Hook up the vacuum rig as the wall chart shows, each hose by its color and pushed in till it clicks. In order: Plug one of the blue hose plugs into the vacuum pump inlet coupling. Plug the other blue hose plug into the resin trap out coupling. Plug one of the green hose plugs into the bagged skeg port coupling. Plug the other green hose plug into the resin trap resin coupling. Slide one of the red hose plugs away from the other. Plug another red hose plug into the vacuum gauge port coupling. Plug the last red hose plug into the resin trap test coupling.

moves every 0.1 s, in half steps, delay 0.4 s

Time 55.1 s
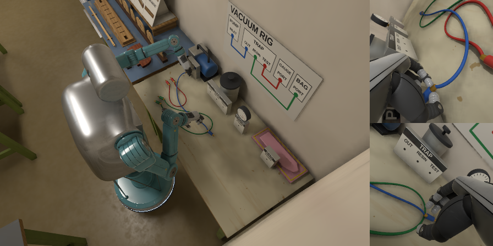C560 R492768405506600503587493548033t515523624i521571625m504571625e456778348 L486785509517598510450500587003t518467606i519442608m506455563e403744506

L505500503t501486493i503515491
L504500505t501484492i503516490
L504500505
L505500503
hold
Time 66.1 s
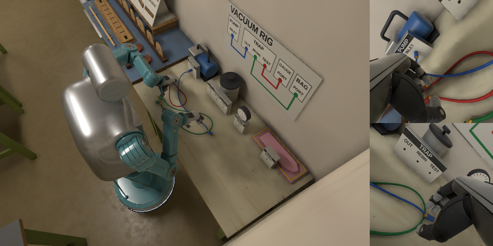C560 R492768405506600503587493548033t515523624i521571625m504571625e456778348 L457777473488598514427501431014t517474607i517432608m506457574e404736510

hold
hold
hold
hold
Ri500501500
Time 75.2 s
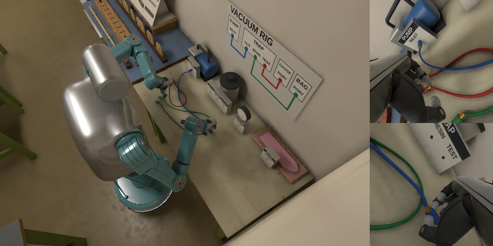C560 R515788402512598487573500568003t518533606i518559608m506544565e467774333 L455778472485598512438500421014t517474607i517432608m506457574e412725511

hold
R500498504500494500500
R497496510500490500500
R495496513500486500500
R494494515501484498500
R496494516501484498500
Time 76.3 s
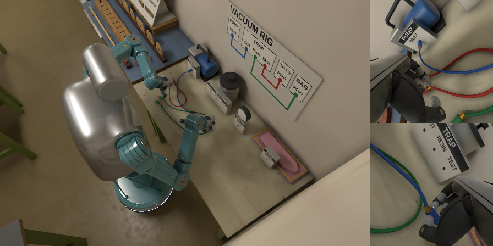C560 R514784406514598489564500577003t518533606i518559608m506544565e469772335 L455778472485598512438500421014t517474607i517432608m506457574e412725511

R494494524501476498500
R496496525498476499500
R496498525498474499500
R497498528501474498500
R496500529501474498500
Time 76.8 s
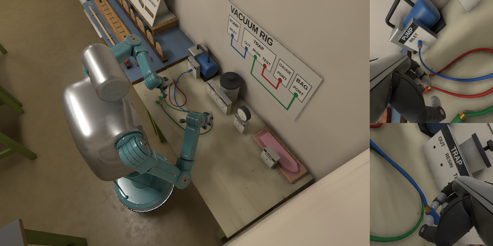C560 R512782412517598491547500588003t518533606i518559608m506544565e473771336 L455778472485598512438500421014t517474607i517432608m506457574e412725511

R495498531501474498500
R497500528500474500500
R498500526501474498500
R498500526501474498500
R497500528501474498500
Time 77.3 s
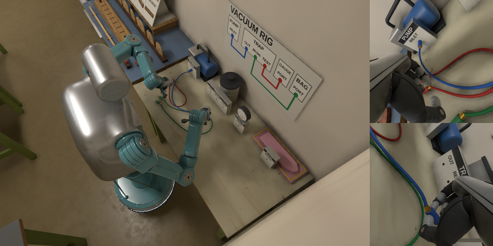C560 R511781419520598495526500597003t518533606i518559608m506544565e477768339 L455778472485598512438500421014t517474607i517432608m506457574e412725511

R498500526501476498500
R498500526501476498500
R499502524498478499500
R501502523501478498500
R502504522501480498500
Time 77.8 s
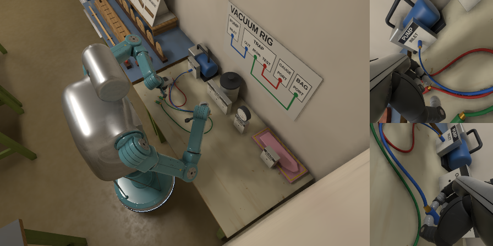C560 R511781427522597500502499600003t518533606i518559608m506544565e481766342 L455778472485598512438500421014t517474607i517432608m506457574e412725511

R503504520501482498500
R501504519500482500500
R502502517501484498500
R501504514501486498500
R501502514500488500500
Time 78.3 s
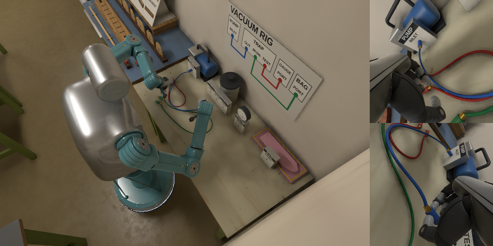C560 R511782433524597505481499598003t518533606i518559608m506544565e484763347 L455778472485598512438500421014t517474607i517432608m506457574e412725511

hold
R498500504500498500500
hold
hold
R501500507500496500500
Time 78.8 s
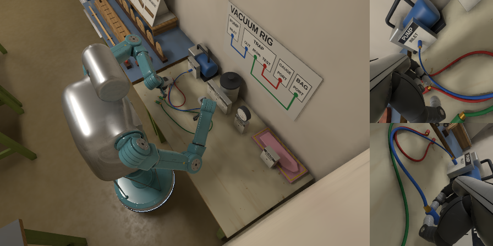C560 R511783438523597508468500595003t518533606i518559608m506544565e486760350 L455778472485598512438500421014t517474607i517432608m506457574e412725511

R501502516500492500500
R500502522500490500500
R498500526500490500500
R496500529501488498500
R498502533501488498500e512482524
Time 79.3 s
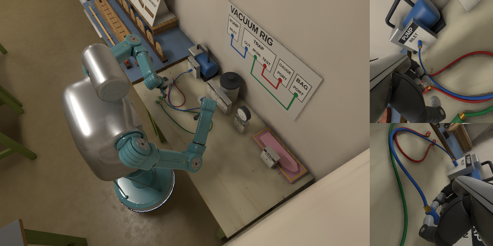C560 R511783439523597509466500594003t518533606i518559608m506544565e487760351 L455778472485598512438500421014t517474607i517432608m506457574e412725511

R499504536500490500500e519476524
R501502537500490500500i501495497m500501499
R501502537500492500500
R502502535500494500500
R500502534500496500500
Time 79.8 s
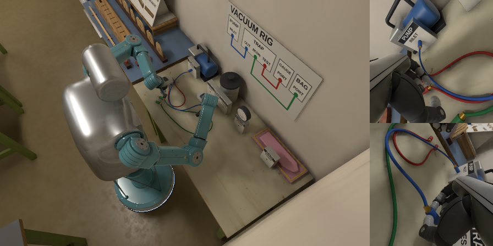C560 R510783446523597511456500590003t518533606i518559608m506544565e488757357 L454778472485598512438500421014t517474607i517432608m506457574e412725511

R500502534
R502502530
R504502527
R504502522
R504502518501500498500
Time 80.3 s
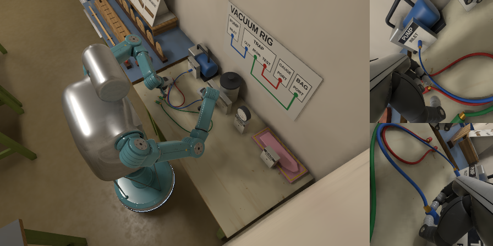C560 R510784455522597512451500587004t518533606i518559607m506545564e490752366 L454777472485598512438500421014t517474607i517432608m506457574e412725511

R503500511
hold
hold
hold
R500500500
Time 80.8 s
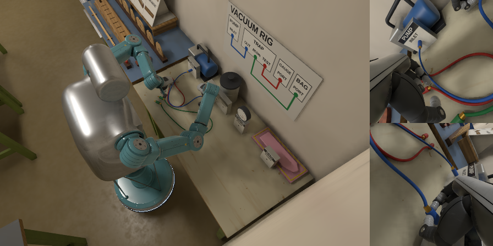C560 R511785462522597512450500587004t518533606i518559607m506545564e489749373 L455778472485598512438500421014t517474607i517432608m506457574e412725511

R501500503
R503498504
hold
R502498501
R503500499
R504500502
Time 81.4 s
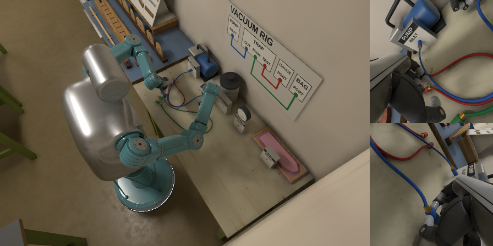C560 R512785463522597513450500587004t518533606i518559607m506545564e489749373 L455778472485598512438500421014t517474607i517432608m506457574e412725511

R504500502
hold
R502500501
R504500502
hold
R504498502
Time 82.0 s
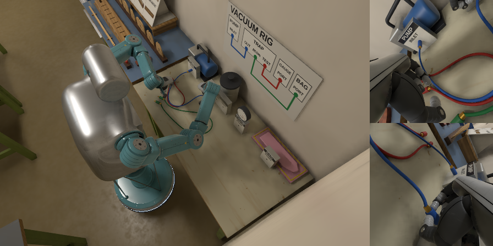C560 R512785464522597513450500587004t518533606i518559607m506545564e489748374 L455778472485598512438500421014t517474607i517432608m506457574e412725511

hold
R504500502
R504500502
R504500502
R504500502
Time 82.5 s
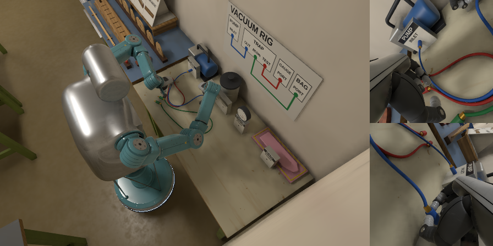C560 R513784464522597513450500587004t518533606i518559607m506545564e489747374 L455778472485598512438500421014t517474607i517432608m506457574e412725511

R504500502
R504500502
R500500500
hold
hold
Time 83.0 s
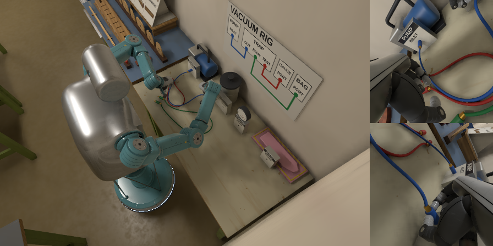C560 R514784464522597513450500587004t518533606i518559607m506545564e489747375 L454777472485598512438500421014t517474607i517432608m506457574e412725511

hold
hold
hold
Rt499503498i501495498
R501500498t499508496i502490495m500500501
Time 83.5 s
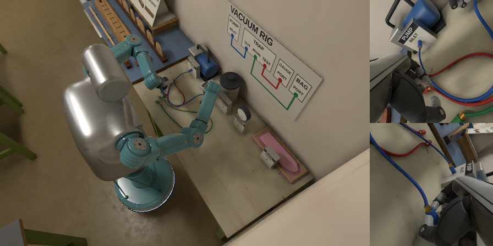C560 R514784465523597513450500587004t518533606i518559607m506545564e489747375 L455778472485598512438500421014t517474607i517432608m506457574e412725511

Rt500514493i503485492
R501502498t501515492i503484491m500500499
Rt501516491i503484490
Rt501516492i503484490
hold
R502500501m500500499
hold
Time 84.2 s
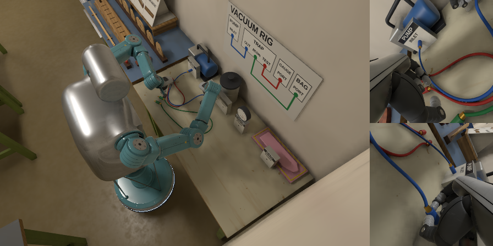C560 R514784464522597513450500587003t517533606i519558607m506545565e489747375 L455778472485598512438500421014t517474607i517432608m506457574e412725511

R504500502
R505500503
R506500506
R506500506
R507500504
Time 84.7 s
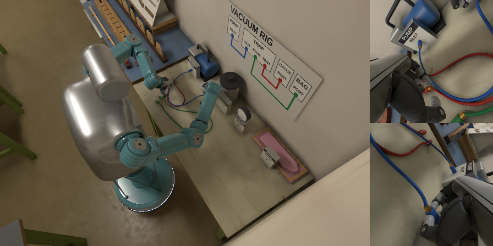C560 R514785464522597513450500587002t517534606i519558608m506545563e489747375 L454777472485598512438500421014t517474607i517432608m506457574e412725511

hold
R507498504
hold
R509500505
R509500505
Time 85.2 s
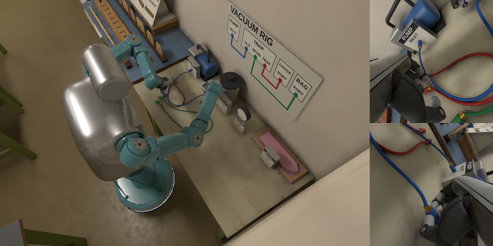C560 R515785465522597513450500587002t517534606i519558607m506545563e489746376 L454777472485598512438500421014t517474607i517432608m506457574e412725511

R509498505
R509498505
hold
R511498506
R512498507
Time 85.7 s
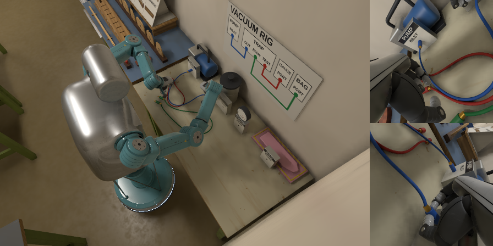C560 R515785465522597513450500587002t518534606i519558607m506545563e489746376 L454777471485598512438500421014t517474607i517432608m506457574e412725511

R513500505500500500500
R512500504
hold
R510500503
hold
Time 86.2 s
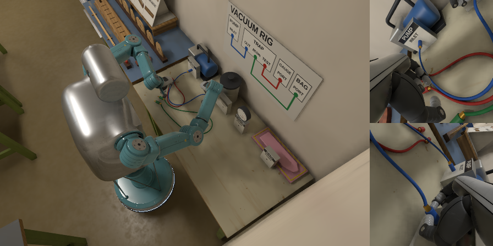C560 R516785466522597513450500587002t518534606i519558607m506545563e489745377 L454777471485598512438500421014t517474607i517432608m506457574e412725511

hold
R508500502
R506500501
R504500500
hold
R503500499
R501500498
R499500497
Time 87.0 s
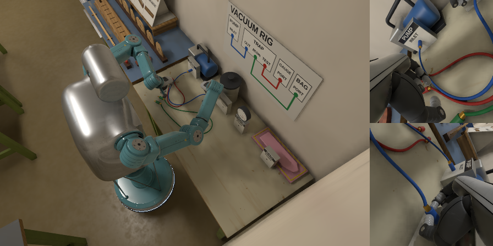C560 R516785466522597513450500587002t518534606i519558607m506545563e489745377 L454777471485598512438500421014t517474607i517432608m506457574e412725511

hold
hold
hold
hold
hold
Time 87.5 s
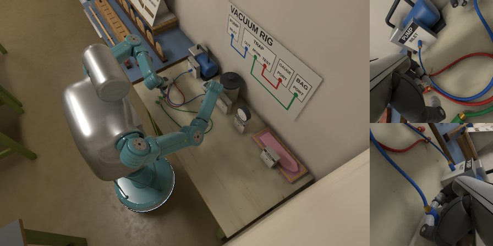C560 R516785465523597513450500587002t517534606i519558608m506545563e489745377 L455778472485598512438500421014t517474607i517432608m506457574e412725511

hold
R498500499t503515492
R496500498
R495500497
R493500496
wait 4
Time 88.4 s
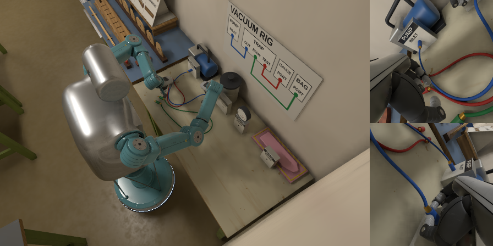C560 R516785465523597513450500587002t517534606i519558608m506545563e489745376 L455778472485598512438500421014t517474607i517432608m506457574e412725511

hold
R496500498t501508496i501491495
R498500499t501500500i500499500
R500498500t500499500i500501500
Rt500498500
Rt500497500i500501499
R498498499t500497501i500502499
R493488496t500493500i500508499m500499504
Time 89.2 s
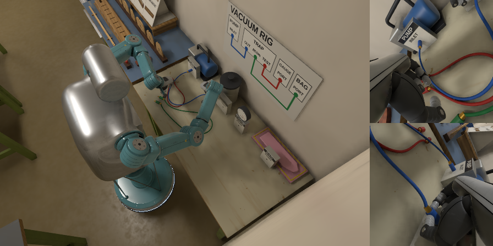C560 R516785465522597512450500587003t517533606i518560609m506545563e489745376 L454778472485598512438500421014t517474607i517432608m506457574e412725511

R488478496t500495500i499507500m500498507
R487472495t500498499m500498507
R486470493i499501500m500500506
R484476487m500501505
R482482483499502502500
R483486477499508502500
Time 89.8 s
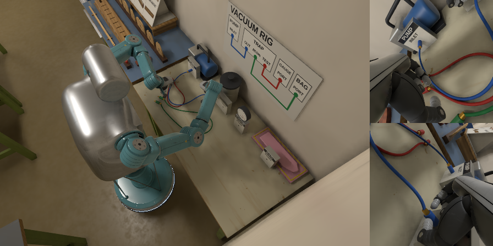C560 R515782465522597513450500587014t517526607i518567608m506543567e490746375 L455778472485598512438500421014t517474607i517432608m506457574e412725511

R484488471499514502500
R486490463501520503500
R488490455500524504500e507518452
R489490449498528504500e514510444
R489492449498532504500
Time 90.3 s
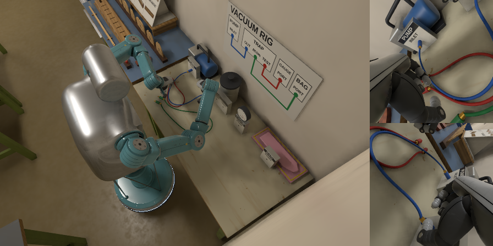C560 R510776461522597512452500588014t517526606i517568608m506543574e491748371 L455778472485598512438500421014t517474607i517432608m506457574e412725511

R490494450499532506500
R489496451499532506500
R492496455498532504500
R494496460499530502500
R494496465501528503500
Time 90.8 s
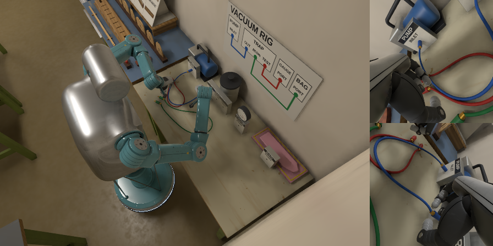C560 R507774449522597506474500597014t517526606i517568608m506543574e492753358 L455777472485598512438500421014t517474607i517432608m506457574e412725511

R493496467501528503500
R493496467501528503500
R493496467501528503500
R492498464503528504500
R492498464503528504500
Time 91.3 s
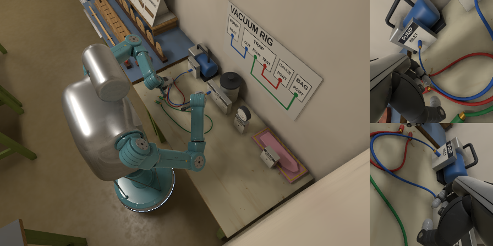C560 R505773438520598501500499600014t517526606i517568608m506543574e490758349 L454778472485598512438500421014t517474607i517432608m506457574e412725511

R494498465503528504500
R494498468504528502500
R495496470505528503500
R495496470505528503500
R494498472505526503500
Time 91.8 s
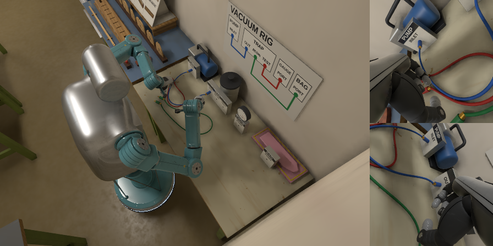C560 R502772427516599498528497596014t517526606i517568608m506543574e486761344 L455778472485598512438500421014t517474607i517432608m506457574e412725511

R495498475505526503500
R495500475505526503500
R496498478505524503500
R497500480505524503500
R499500481506524501500
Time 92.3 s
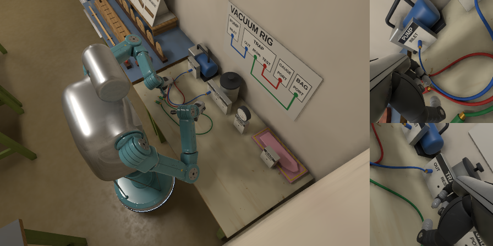C560 R501771419513599499552494585014t517526606i517568608m506543574e482765339 L455778472485598512438500421014t517474607i517432608m506457574e412725511

R499498484504522500500
R499498486504520502500
R499500488505520503500
R499500488506518501500
R501498489504516500500
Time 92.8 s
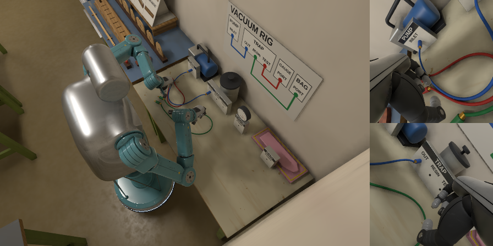C560 R500771414511599502570491571014t517526606i517568608m506543574e478768337 L455778472485598512438500421014t517474607i517432608m506457574e412725511

R500498491504516500500
R499500493504514500500
R499500493502512501500
hold
R500500500500502500500
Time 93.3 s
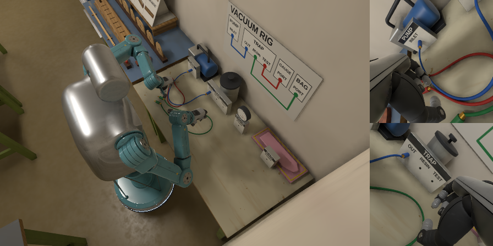C560 R500770410510599505581489557014t517526606i517568608m506543574e474770336 L455778472485598512438500421014t517474607i517432608m506457574e412725511

hold
hold
L495504497499498502500
L489510494496496503500t501497499i501502499e502496501
L484516492495496504500t501499500i500502500e504488500
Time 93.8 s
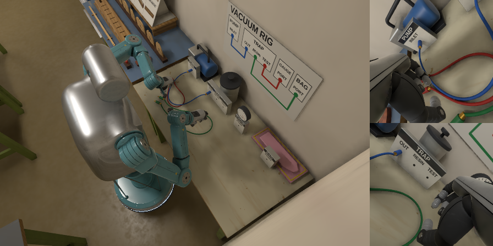C560 R500770409510599506586488550014t517526606i517568608m506543574e473771337 L455778472485598512438500421014t517474607i517432608m506457574e412725511

L482520491494494506500t500497499i500503499e507486499
L481520490494492506500t501495498i501505498m500500497e509486500
L481522490493492505500t500501500i500500501m500500501e509486500
L482520491493494505500t500502501m500500501e507486499
L482520491494494506500e507486499
L484518492494494506500e507490499
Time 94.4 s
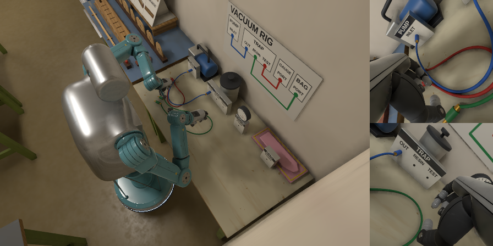C560 R500770409510599506586488550014t517526606i517568608m506543574e473771337 L451781470482598508441496420011t517472606i517434607m506457574e413723510

L486514493495496504500
L493508496496498503500e502496501
hold
R500500500
hold
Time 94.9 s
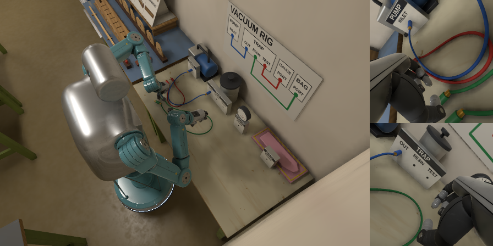C560 R500770409510599506586488550014t517526606i517568608m506543574e473771337 L446786467477597502446488416011t517472607i518434608m506457574e415720510

hold
L500504500
L498508499e506496497
Re505496496 L498512499
L501510498e510492494
L501510498
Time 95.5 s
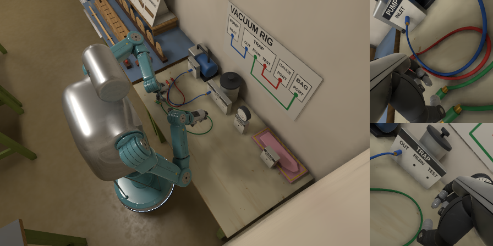C560 R500770409510599506586488550014t517526606i517568608m506543574e473771337 L445787467475597500447486416011t517472607i518434608m506457574e416719510

L498512499
L497512501
L499512502
L502512501
L502508501
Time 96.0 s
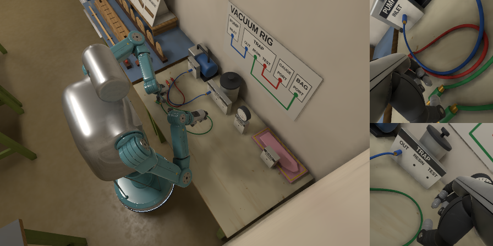C560 R500770409510599506586488550014t517526606i517568608m506543574e474771337 L445790466475597500447487416011t517472607i518434608m506457574e417718509

L500504500
hold
L499502502
L501502503
L502504501
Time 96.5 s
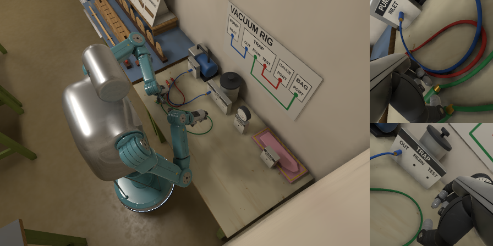C560 R500770409510599506586488550014t517526606i517568608m506543574e474771337 L445793466475597500447487416011t517472607i518434608m506457574e417720509

hold
L500500500
hold
hold
hold
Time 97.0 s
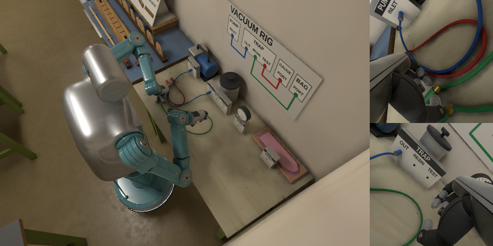C560 R500770409510599506586488550014t517526606i517568608m506543574e474771337 L445793467475597500447486416011t517472607i518434608m506457574e417720509

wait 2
Li500501500
Lt501495500i501505500
hold
Lt500496500i500506500
Li500505500
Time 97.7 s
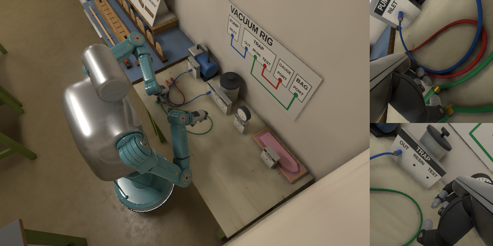C560 R500770409510599506586488550014t517526606i517568608m506543574e474771337 L445793467475597500447486416011t517472606i518434608m506457574e417720509

Lt500498500i500506500
Lt500501499i500501499
Lm500500498
Lm500500497
Lt500498499i500503499
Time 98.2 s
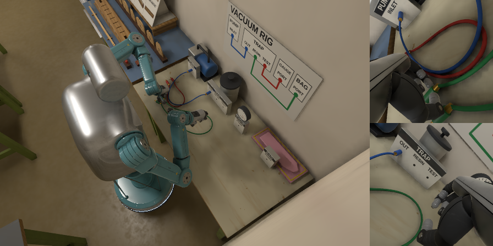C560 R500770409510599506586488550014t517526606i517568608m506543574e474771337 L445793467475597500447486416004t517468607i518441609m506457574e417720509

Lm500500498
hold
hold
Lt501499500
L501500503503500499500
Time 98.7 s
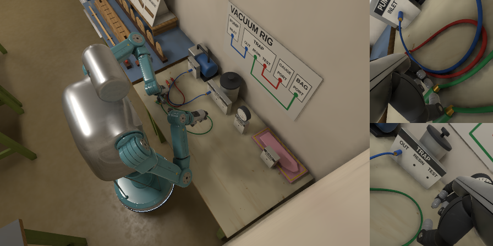C560 R500770409510599506586488550014t517526606i517568608m506543574e474771337 L445793467475597500447486416004t517469606i518442608m506457571e417720509

L502502505
L503502506504500497500
L503502506507500495500
L504502505510500494500
L504502505510500494500
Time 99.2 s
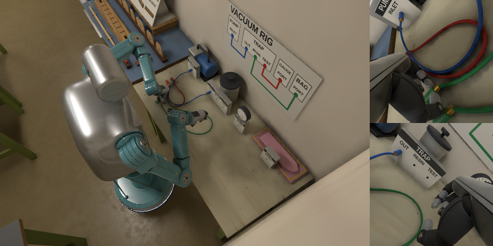C560 R500770409510599506586488550014t517526606i517568608m506543574e474771337 L445793467476597501447487416004t518468607i518442608m506457570e417720509

hold
L501504503
hold
hold
L500506500
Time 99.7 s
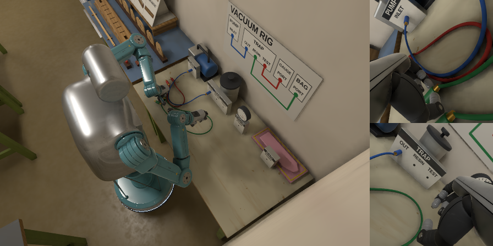C560 R500770409510599506586488550014t517526606i517568608m506543574e474771337 L447793468480598507447495416004t518468607i518442608m506457570e418721508

hold
L500500500
hold
hold
hold
hold
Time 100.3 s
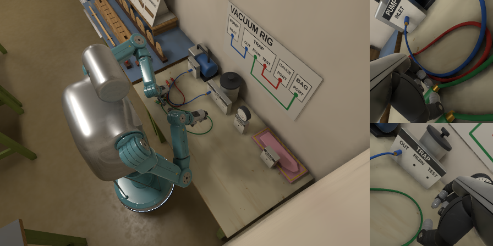C560 R500770409510599506586488550014t517526606i517568608m506543574e474771337 L447793468480598508447496416003t518468607i518442608m506457570e419721508

hold
hold
L500502500
L500504500
hold
L500506500
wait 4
